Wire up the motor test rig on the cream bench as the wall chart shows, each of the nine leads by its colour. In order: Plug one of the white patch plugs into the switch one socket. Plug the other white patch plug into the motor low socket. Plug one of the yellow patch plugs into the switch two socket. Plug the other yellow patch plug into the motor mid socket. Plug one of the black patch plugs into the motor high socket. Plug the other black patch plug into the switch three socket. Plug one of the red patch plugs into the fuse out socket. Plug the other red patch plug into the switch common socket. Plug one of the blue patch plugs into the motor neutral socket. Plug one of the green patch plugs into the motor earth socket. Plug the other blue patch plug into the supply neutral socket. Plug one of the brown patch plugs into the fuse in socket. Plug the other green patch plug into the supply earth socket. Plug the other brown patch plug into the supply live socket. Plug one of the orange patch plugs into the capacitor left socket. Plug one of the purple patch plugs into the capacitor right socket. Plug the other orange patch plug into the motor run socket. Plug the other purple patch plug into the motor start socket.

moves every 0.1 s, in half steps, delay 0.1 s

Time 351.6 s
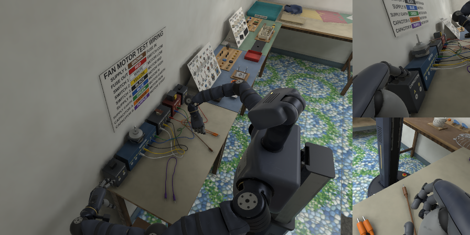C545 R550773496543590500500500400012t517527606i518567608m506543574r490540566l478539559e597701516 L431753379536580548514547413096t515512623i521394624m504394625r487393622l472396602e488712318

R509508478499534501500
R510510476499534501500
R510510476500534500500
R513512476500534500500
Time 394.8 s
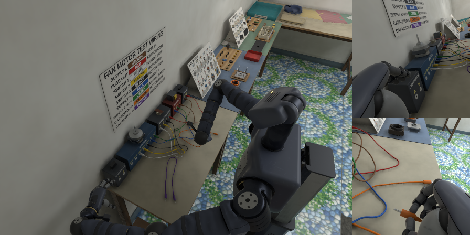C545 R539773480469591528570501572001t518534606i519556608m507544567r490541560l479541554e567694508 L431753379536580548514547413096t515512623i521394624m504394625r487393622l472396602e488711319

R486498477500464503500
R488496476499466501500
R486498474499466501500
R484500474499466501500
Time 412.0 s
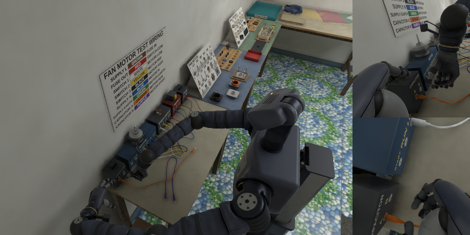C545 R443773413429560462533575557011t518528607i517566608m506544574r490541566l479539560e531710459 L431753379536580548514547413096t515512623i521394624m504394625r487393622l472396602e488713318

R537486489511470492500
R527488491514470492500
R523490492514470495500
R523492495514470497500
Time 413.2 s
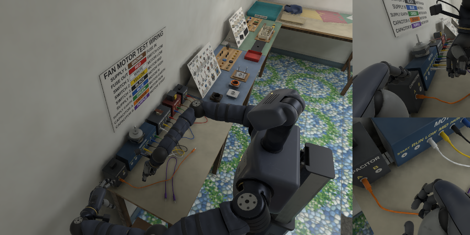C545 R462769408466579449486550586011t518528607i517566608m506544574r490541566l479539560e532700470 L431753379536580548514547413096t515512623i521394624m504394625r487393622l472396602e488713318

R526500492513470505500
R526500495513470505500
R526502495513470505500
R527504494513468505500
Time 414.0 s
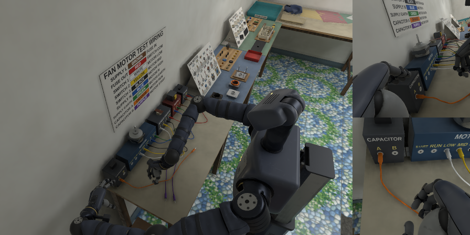C545 R474771405483587453444531577011t518528607i517566608m506544574r490541566l479539560e534696474 L431753379536580548514547413096t515512623i521394624m504394625r487393622l472396602e488713318

R524508493508468509500
R524508493508470509500
R523510495508470509500
R523510495507468510500
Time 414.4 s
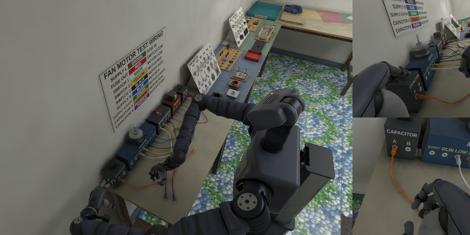C545 R480773404488589455425522563011t518528607i517566608m506544574r490541566l479539560e535695477 L431753379536580548514547413096t515512623i521394624m504394625r487393622l472396602e488713318

R521512493507468510500
R521512493505468509500
R520512492503468509500
R520512492503468509500
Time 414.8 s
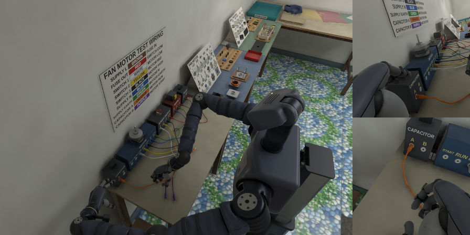C545 R484776403493590457411513543011t518528607i517566608m506544574r490541566l479539560e537695480 L431753379536580548514547413096t515512623i521394624m504394625r487393622l472396602e488713318

R519516493503468509500
R517518492503468509500
R516522490503468509500
R511524492500470508500
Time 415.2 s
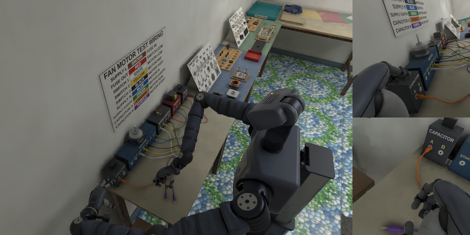C545 R489779401497591458402506520011t518528607i517566608m506544574r490541566l479539560e539696483 L431753379536580548514547413096t515512623i521394624m504394625r487393622l472396602e488713318

R511524495498472507500e517528515
R509518497500476506500e519532515
R506512497500482503500e515526510
R503508497500490503500
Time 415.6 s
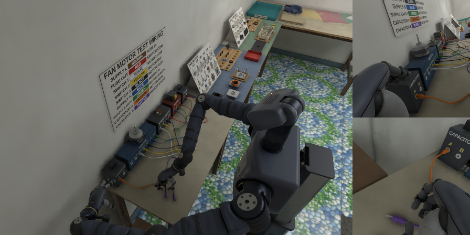C545 R491784400501591458400502500011t518528607i517566608m506544574r490541566l479539560e542701485 L431753379536580548514547413096t515512623i521394624m504394625r487393622l472396602e488713318

R503504497500496503500
hold
hold
hold
R500508497e504512499
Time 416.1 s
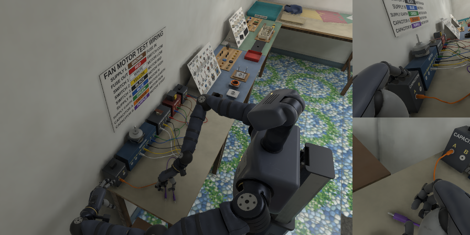C545 R491785399501591458400500497011t518528607i517566608m506544574r490541566l479539560e543703486 L431753379536580548514547413096t515512623i521394624m504394625r487393622l472396602e488713318

R500514492e506524497
R500518489499498499500e507528496
R499518490e506528494
R499516490499500501500e503522494
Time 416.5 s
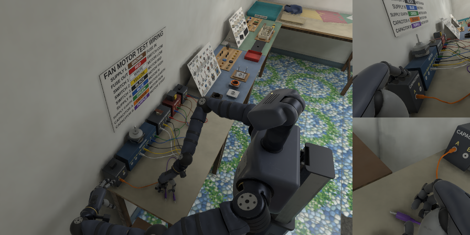C545 R491787398502591458400501497011t518528607i517566608m506544574r490541566l479539560e544707485 L431753379536580548514547413096t515512623i521394624m504394625r487393622l472396602e488713318

R500516489e500518492
Re500510494
hold
hold
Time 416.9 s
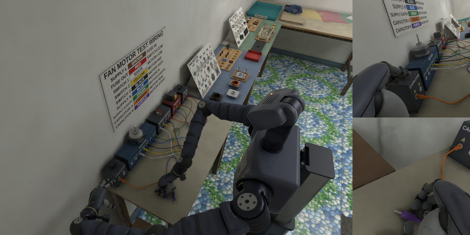C545 R491790396502590457400500496011t518528607i517566608m506544574r490541566l479539560e544711483 L431753379536580548514547413096t515512623i521394624m504394625r487393622l472396602e488713318

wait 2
R500502500
R500504500
R501504499e507514502
R501504499e510518502
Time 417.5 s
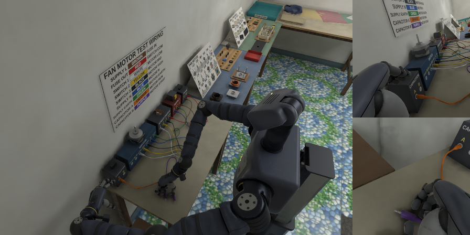C545 R491791396502590457400500497011t518528607i517566608m506544574r490541566l479539560e544712483 L431753379536580548514547413096t515512623i521394624m504394625r487393622l472396602e488713318

R501506499e510516502
R500506500e506512500
R500508500e504508499
R501498499e499498499
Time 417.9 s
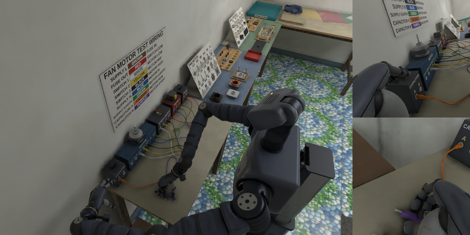C545 R491792396502590457400501496011t518528606i517566608m506544574r490541566l479539560e546714484 L431753379536580548514547413096t515512623i521394624m504394625r487393622l472396602e488713318

hold
Rt499500500
hold
R500500500
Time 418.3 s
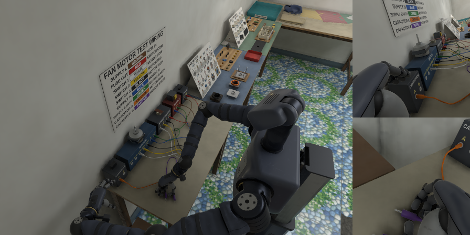C545 R491791396502590457400501497011t518528606i517566608m506544574r490541566l479539560e546714484 L431753379536580548514547413096t515512623i521394624m504394625r487393622l472396602e488713318

hold
hold
Rt499499500
hold
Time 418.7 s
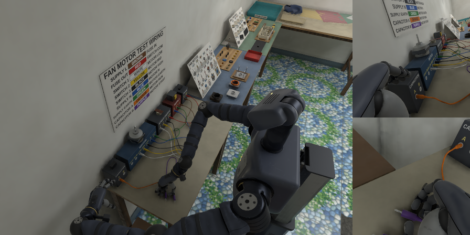C545 R491791396502590457400501496011t517529606i517566608m506544574r490541566l479539560e546714484 L431753379536580548514547413096t515512623i521394624m504394625r487393622l472396602e488713318

hold
hold
hold
hold
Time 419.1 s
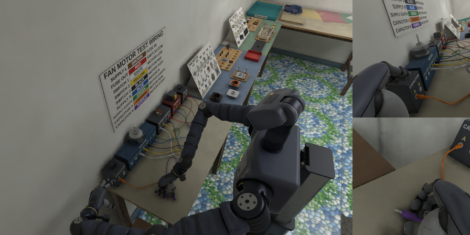C545 R491791396502590457400501496012t517528606i517566608m506544574r490541566l479539560e546714484 L431753379536580548514547413096t515512623i521394624m504394625r487393622l472396602e488713318

hold
Rt500501500
R496502501500500497500
R496502501502500496500
R497504500
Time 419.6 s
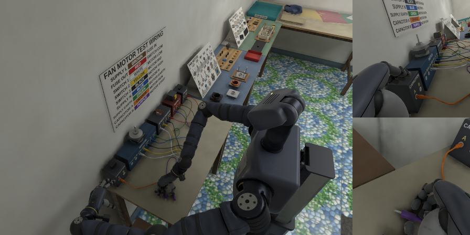C545 R491791396503590457400502496011t517528606i517566608m506544574r490541566l479539560e545713484 L431753379536580548514547413096t515512623i521394624m504394625r487393622l472396602e488713318

R499506501t501500500
hold
R501506501
hold
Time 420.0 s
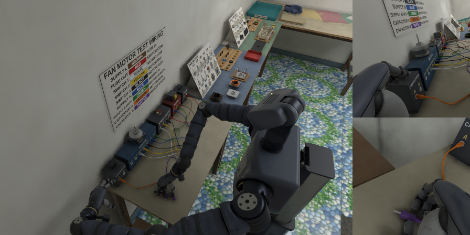C545 R490792396504591458400502496011t518529606i518566608m506544574r490541566l479539560e544713483 L431753379536580548514547413096t515512623i521394624m504394625r487393622l472396602e488713318

R500500500
Ri499500500
Rt499499500
hold
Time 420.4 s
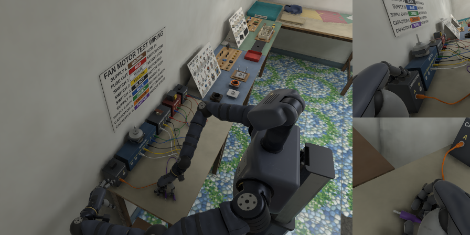C545 R490792396504591458400502496011t518529606i517566608m506544574r490541566l479539560e544713483 L431753379536580548514547413096t515512623i521394624m504394625r487393622l472396602e488713318

hold
hold
hold
R501500501t500502500i500497500
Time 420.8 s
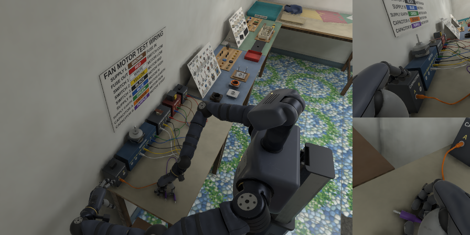C545 R490792396504591458400502496011t517528606i517566608m507544574r490541566l479539560e544713483 L431753379536580548514547413096t515512623i521394624m504394625r487393622l472396602e488713318

Rt500505500i500495500
hold
Ri500495500
Rt500502500i500495500
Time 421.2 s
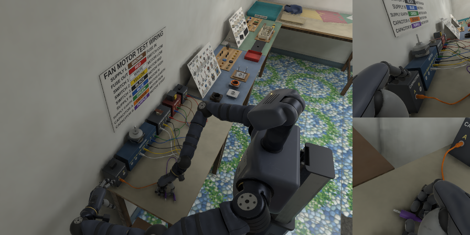C545 R490792396504591458400502496005t517532606i518561608m507544574r490541566l479539560e545713483 L431753379536580548514547413096t515512623i521394624m504394625r487393622l472396602e488713318

Ri500495500
Rt500502500i500495500
Rt500499499i500499499
Rt501502498i501498498m500500498r500500498l500501499
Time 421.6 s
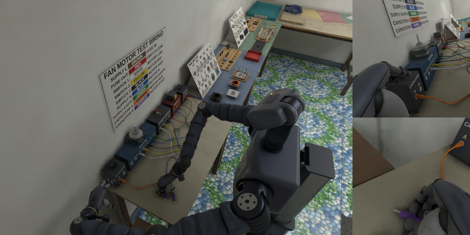C545 R490792396504591458400502497001t517533607i518557608m507544574r490541566l479539560e545713483 L431753379536580548514547413096t515512623i521394624m504394625r487393622l472396602e488713318

R501502499i501497498m500500497r500500497l501500497
Rt501504499m500500497
R500502500t500503499i500496499m500500497r500500497l501500497
Rm500500497r500500497
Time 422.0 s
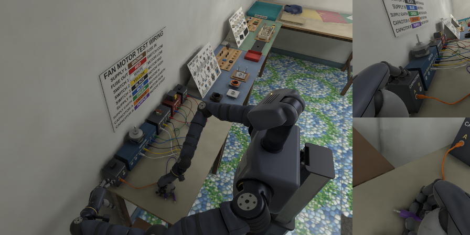C545 R490792396504591458400502497001t518534606i519557607m507544571r490540563l479539557e545713483 L431753379536580548514547413096t515512623i521394624m504394625r487393622l472396602e488713318

R500504500t500503499m500500497l500500498
Rm500500497r500500497l500500498
hold
R501502501m500500497r500501498l500501498
hold
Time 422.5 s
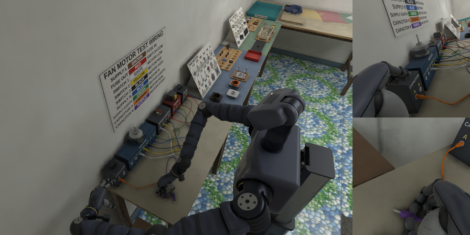C545 R490792396503591458400502496001t518534606i519556608m507544567r491540559l479539554e545713483 L431753379536580548514547413096t515512623i521394624m504394625r487393622l472396602e488713318

R500502500
Rm500501499r499501499l500501499
hold
Rt500504498i501496498r499501499
Ri501495498m500500499r500501499
Rt500505498r500501498l500501499
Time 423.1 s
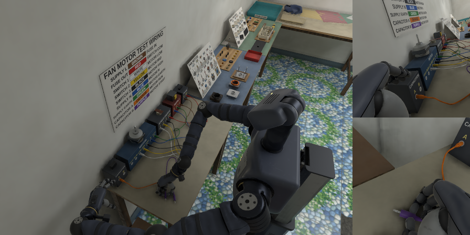C545 R490792396504591458400502497001t518534606i519556608m507545565r490542558l479541552e545713483 L431753379536580548514547413096t515512623i521394624m504394625r487393622l472396602e488713318

R500496500m500500499
R501488501
R500482500
R500482500
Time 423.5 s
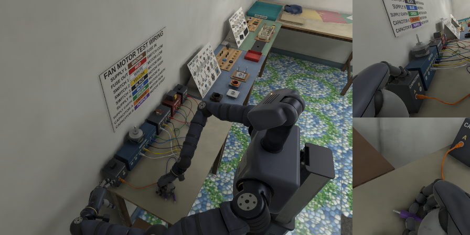C545 R490791396504591458400502496001t517535606i519556608m507545564r490543556l478542551e545712483 L431753379536580548514547413096t515512623i521394624m504394625r487393622l472396602e488713318

R501488499
R500494500500498500500
hold
hold
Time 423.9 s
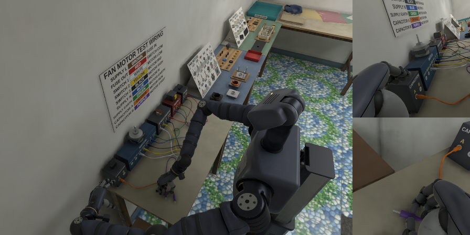C545 R490788396504591458400502496001t517535606i519556608m507545564r490543556l478542551e544711484 L431753379536580548514547413096t515512623i521394624m504394625r487393622l472396602e488713318

R500496503500508500500
R497490506499516499500
R494486508500524497500
R490482510500530497500
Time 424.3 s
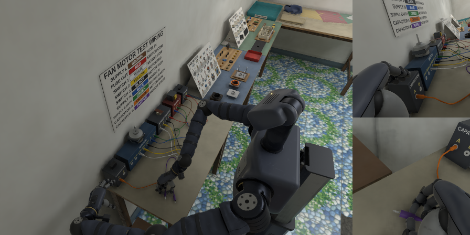C545 R490787397502590457400503502001t517535606i519556608m507545564r490543556l478542551e545711484 L431753379536580548514547413096t515512623i521394624m504394625r487393622l472396602e488713318

R488482511500532497500
R487482512499532496500
R488480511499532496500
R488482511500532494500
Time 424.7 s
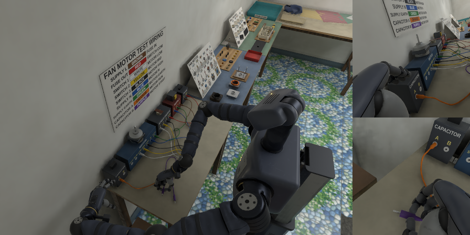C545 R487783399494590457403506525001t517535606i519556608m507545564r490543556l478542551e545713484 L431753379536580548514547413096t515512623i521394624m504394625r487393622l472396602e488713318

R486484511499532493500
R484486512497534494500
R484488512497534494500
R484490510497532494500
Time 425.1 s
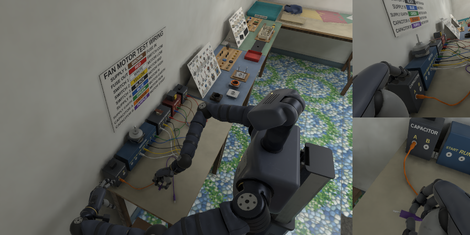C545 R484780402488590459413510548001t517535606i519556608m507545564r490543556l478542551e544714481 L431753379536580548514547413096t515512623i521394624m504394625r487393622l472396602e488713318

R484492510496532496500
R481496509494532494500
R481498509494530494500
R481498509493530493500
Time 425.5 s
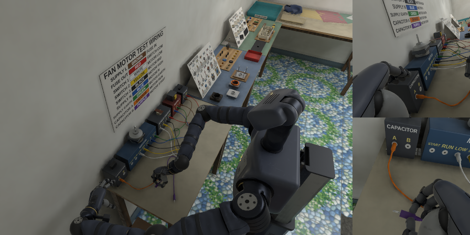C545 R480778404481589459428516568001t517535606i519556608m507545564r490543556l478542551e542716478 L431753379536580548514547413096t515512623i521394624m504394625r487393622l472396602e488713318

R481498509492532491500
R480498511490530493500
R479496509489530494500
R479498509489530494500
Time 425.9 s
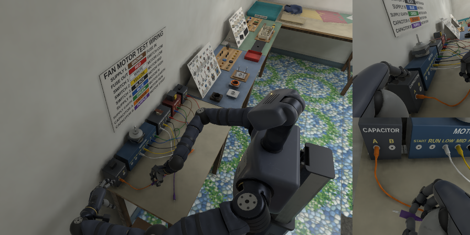C545 R475778406477588458447524581001t517535606i519556608m507545564r490543556l478542551e541718474 L431753379536580548514547413096t515512623i521394624m504394625r487393622l472396602e488713318

R479498509489530494500
R477498511487530495500
R476498512487530495500
R476498512487530495500
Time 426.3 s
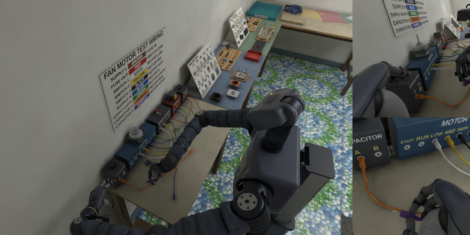C545 R470777408471585456468534588001t517535606i519556608m507545564r490543556l478542551e540720471 L431753379536580548514547413096t515512623i521394624m504394625r487393622l472396602e488713318

R474498511486530497500
R474498508484530498500
R474498508486530500500
R474500511489530500500
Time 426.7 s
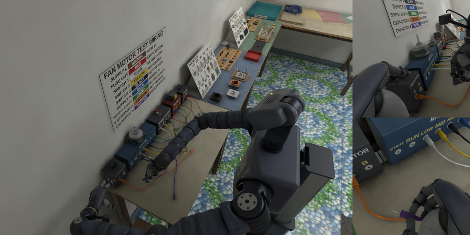C545 R464777411463581455489545589001t517535606i519556608m507545564r490543556l478542551e539721468 L431753379536580548514547413096t515512623i521394624m504394625r487393622l472396602e488713318

R473500512489530500500
R470502512487530501500
R467506509489530503500
R464510506491532503500
